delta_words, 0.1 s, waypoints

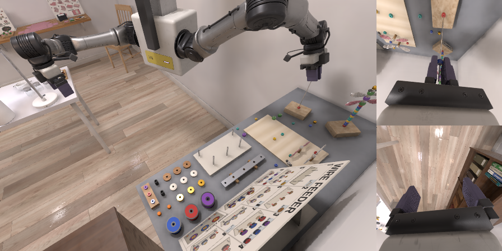R -557 363 601, 0 100 0, 79 0 -61, 94. L 489 445 653, 22 91 -34, 84 0 55, 12. Base. Camera 1450, -7 72 69, 100 10 0

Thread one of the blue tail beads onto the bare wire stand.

R right 0 L right 1 down 21 away 4 tipnear 11 tipright 7 close 3 B500500500
